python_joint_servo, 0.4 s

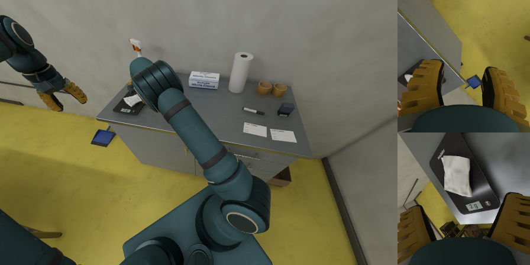R joints -28 59 -41 68 -140 -29 54, 789 -92 134, 58 15 -80, -77 -21 -60, 81. L joints -20 34 -12 69 -13 82 12, 614 142 297, 0 0 -100, 0 100 0, 51. Torso joints 118. Camera 72 -39 607, 50 -32 -80, -54 -84 0
right.servo_j([-0.494, 1.037, -0.722, 1.183, -2.447, -0.514, 0.942])
right.gripper.move(0.081)
left.servo_j([-0.353, 0.592, -0.208, 1.199, -0.227, 1.426, 0.215])
left.gripper.move(0.051)
torso.move(0.118)

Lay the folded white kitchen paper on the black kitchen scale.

right.servo_j([-0.457, 1.031, -0.711, 1.171, -2.440, -0.522, 0.908])
left.gripper.move(0.049)
